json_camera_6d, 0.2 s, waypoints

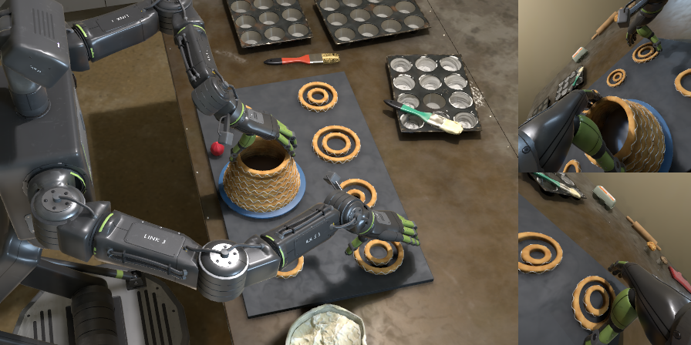R 265 157 1731, 3 63 78, 94 -27 19, 96, tips 15 -24 116, 21 118 116, 4 119 118, -12 119 114, -28 115 94. L 9 -39 1793, 3 63 78, -99 12 -6, 96, tips 15 23 117, 21 -114 120, 4 -115 121, -12 -110 120, -29 -104 102. Base. Camera 2288, 0 -63 -77
{"right": {"position": [0.265, 0.157, 1.731], "rotation": [-0.328, -0.728, 0.602, 0.944, -0.271, 0.188], "gripper": 0.096, "thumb": [0.015, -0.024, 0.116], "index": [0.021, 0.118, 0.116], "middle": [0.004, 0.119, 0.118], "ring": [-0.012, 0.119, 0.114], "little": [-0.028, 0.115, 0.094]}, "left": {"position": [0.009, -0.039, 1.793], "rotation": [0.134, 0.767, -0.628, -0.991, 0.122, -0.063], "gripper": 0.096, "thumb": [0.015, 0.023, 0.117], "index": [0.021, -0.114, 0.120], "middle": [0.004, -0.115, 0.121], "ring": [-0.012, -0.110, 0.120], "little": [-0.029, -0.104, 0.102]}, "base": [0.000, 0.000, 0.000]}

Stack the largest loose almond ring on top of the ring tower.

{"right": {"position": [0.265, 0.157, 1.732], "rotation": [-0.328, -0.727, 0.603, 0.944, -0.271, 0.188], "gripper": 0.096, "thumb": [0.015, -0.025, 0.115], "index": [0.021, 0.118, 0.116], "middle": [0.004, 0.118, 0.118], "ring": [-0.013, 0.119, 0.115], "little": [-0.028, 0.116, 0.094]}, "left": {"position": [0.010, -0.036, 1.795], "rotation": [0.134, 0.766, -0.629, -0.991, 0.122, -0.062], "gripper": 0.096, "thumb": [0.014, 0.020, 0.118], "index": [0.021, -0.107, 0.122], "middle": [0.004, -0.110, 0.123], "ring": [-0.012, -0.107, 0.121], "little": [-0.029, -0.104, 0.102]}, "base": [0.000, 0.000, 0.000]}
